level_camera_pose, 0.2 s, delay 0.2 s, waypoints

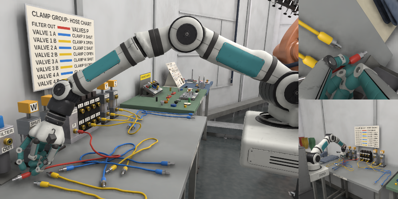R -349 356 621, -35 88 -33, -85 -15 51, 14, tips 0 -11 148, -20 7 93, 16 22 147, -5 6 148, 12 4 124. Base. Camera 393, 0 22 98, 100 -1 0
R413589405465588467415485551014t500500500i500500500m500500500r500500500l500500500 B500500500

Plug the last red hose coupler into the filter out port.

R413589401466587465412485546000t500506497i500500501r504493496
